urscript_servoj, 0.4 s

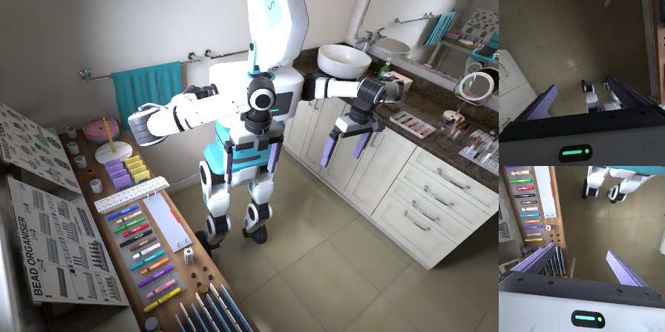R joints 111 40 -75 101 -68 113 -112, 403 -180 385, 0 0 -100, 0 100 0, 128. L joints 109 40 -80 103 111 -108 68, 408 167 353, 0 0 -100, 0 -100 0, 128. Torso joints 401. Base. Camera 910 -476 961, -63 36 -68, 41 91 10
servoj([1.9287, 0.6962, -1.3114, 1.7616, -1.1790, 1.9795, -1.9567]) # right
rq_move(0) # right
servoj([1.9104, 0.6899, -1.3904, 1.7995, 1.9335, -1.8857, 1.1940]) # left
rq_move(0) # left
set_torso([0.401])
set_base([0.000, 0.000, 0.0000])

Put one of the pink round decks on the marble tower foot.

servoj([1.9290, 0.6966, -1.3111, 1.7622, -1.1781, 1.9802, -1.9565]) # right
servoj([1.9112, 0.6904, -1.3899, 1.8020, 1.9335, -1.8851, 1.1958]) # left
set_base([0.000, 0.000, -0.2409])
